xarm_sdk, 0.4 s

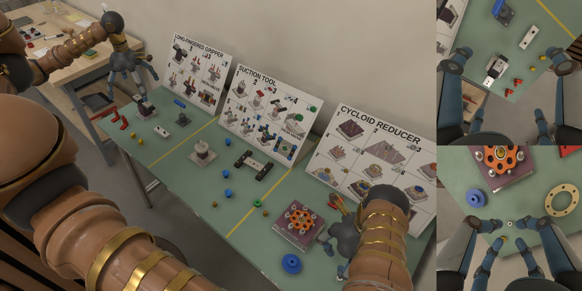R 599 -573 121, -1 1 -100, 49 -87 -1, 47, tips 0 -33 179, 33 0 179, 0 33 179, -33 0 179. L 449 446 214, 0 0 -100, 0 -100 0, 195, tips 0 110 179, 110 0 179, 0 -110 179, -110 0 179. Base. Camera 184 -621 900, 37 57 -73, 81 -59 -6
right.set_servo_cartesian([598.7, -572.9, 121.0, -179.4, 0.1, 29.2])
right.set_gripper_position(202)
right.move_thumb(0.0, -32.8, 179.1)
right.move_index(32.6, 0.1, 178.7)
right.move_middle(0.0, 33.3, 179.0)
right.move_ring(-32.9, 0.0, 178.8)
left.set_servo_cartesian([448.9, 445.5, 214.2, -179.9, 0.0, 0.0])
left.set_gripper_position(850)
left.move_thumb(0.0, 109.8, 178.8)
left.move_index(109.8, 0.0, 178.8)
left.move_middle(0.0, -109.8, 178.8)
left.move_ring(-109.8, 0.0, 178.8)
base.move(0.0, 0.0, 0.0)

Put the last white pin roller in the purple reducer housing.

right.set_servo_cartesian([594.9, -597.9, 94.8, -179.7, 0.3, 29.2])
right.set_gripper_position(203)
right.move_thumb(0.0, -32.9, 179.1)
right.move_index(32.7, 0.1, 178.7)
right.move_middle(0.0, 33.5, 178.9)
right.move_ring(-32.9, -0.5, 179.2)
left.set_servo_cartesian([449.3, 445.3, 214.4, -179.9, 0.1, 0.0])
base.move(-0.1, 0.1, 0.0)
